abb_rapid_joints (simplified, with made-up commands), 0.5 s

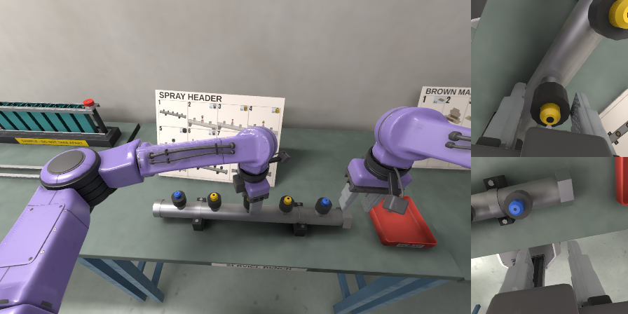R joints 148 58 41 122 -36 -95 78, 416 -246 193, 0 0 -100, 0 -100 0, 40. L joints 87 19 93 96 -55 -113 -133, 455 -9 109, 0 0 -100, 93 38 0, 52. Torso joints 722. Base. Head 5 46. Camera 130 6 619, 69 6 -72, 8 -100 0
T_ROB_R: MoveAbsJ [147.6,57.7,41.3,122.2,-36.2,-95.0,78.2], v10, fine, tool0;
T_ROB_R: g_MoveTo 39.9;
T_ROB_L: MoveAbsJ [87.4,18.6,92.7,96.2,-55.5,-112.5,-133.4], v10, fine, tool0;
T_ROB_L: g_MoveTo 51.7;
Set_torso [722.1];
Set_base [0.0,0.0,0.0];
Set_head [4.6,46.0];

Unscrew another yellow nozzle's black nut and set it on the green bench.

T_ROB_R: MoveAbsJ [147.1,57.8,41.1,122.4,-36.9,-94.5,78.2], v10, fine, tool0;
T_ROB_L: MoveAbsJ [84.1,18.4,95.6,96.2,-56.7,-115.7,-147.7], v30, fine, tool0;
Set_torso [725.8];
